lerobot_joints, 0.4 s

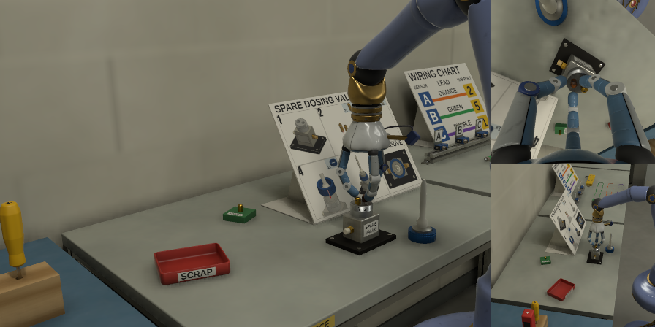R joints 44 14 5 105 -1 61 -108, 378 -268 107, 0 1 -100, 36 93 1, 24, tips 0 -20 147, 17 10 147, -17 10 146. Torso joints 456. Camera 57 733 443, 50 -83 -25, -86 -51 -4
{"j1.pos": 44.3, "j2.pos": 14.0, "j3.pos": 4.7, "j4.pos": 105.2, "j5.pos": -0.9, "j6.pos": 61.0, "j7.pos": -108.5, "grip.pos": 17, "thumb_x.pos": 0.0, "thumb_y.pos": -20.0, "thumb_z.pos": 146.8, "index_x.pos": 17.3, "index_y.pos": 9.9, "index_z.pos": 146.6, "middle_x.pos": -17.3, "middle_y.pos": 9.9, "middle_z.pos": 146.3, "t1.pos": 456.3}

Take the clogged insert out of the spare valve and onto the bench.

{"j1.pos": 44.3, "j2.pos": 14.4, "j3.pos": 4.6, "j4.pos": 105.9, "j5.pos": -1.0, "j6.pos": 59.9, "j7.pos": -108.4, "grip.pos": 17, "thumb_x.pos": 0.0, "thumb_y.pos": -19.6, "thumb_z.pos": 147.1, "index_x.pos": 17.8, "index_y.pos": 10.4, "index_z.pos": 146.7, "middle_x.pos": -17.3, "middle_y.pos": 10.1, "middle_z.pos": 146.2, "t1.pos": 456.3}
